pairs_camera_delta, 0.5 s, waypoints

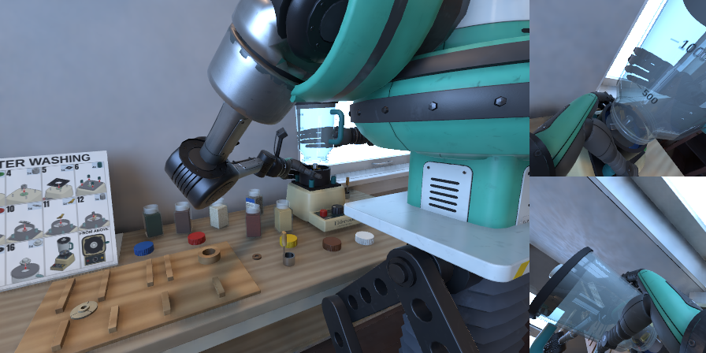R 178 -140 869, -69 21 -69, -72 -15 68, 96, tips 15 -20 120, 21 110 123, 4 110 124, -12 107 121, -28 99 105. L 165 -15 888, 93 31 21, 15 23 -96, 96, tips 15 21 118, 21 -115 119, 4 -116 120, -12 -116 116, -28 -113 96. Base. Camera 343, -3 -97 -24

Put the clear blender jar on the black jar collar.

R: position x=+2 y=+9 z=+3 rotation rx=-0.6 ry=-0.2 rz=+0.8 thumb thumb_x=-3 thumb_y=+34 thumb_z=+4 index index_x=+0 index_y=-40 index_z=+6 middle middle_x=+1 middle_y=-14 middle_z=+1 ring ring_x=+2 ring_y=-13 ring_z=+3 little little_x=-1 little_y=-2 little_z=+1 | L: position x=+0 y=+0 z=-1 grip=-1 thumb thumb_x=+0 thumb_y=+0 thumb_z=+0 index index_x=+0 index_y=+0 index_z=+0 middle middle_x=+0 middle_y=+0 middle_z=+0 ring ring_x=+0 ring_y=+0 ring_z=+0 little little_x=+0 little_y=+0 little_z=+0 | base forward=+0 left=+0 turn_left=+0.0
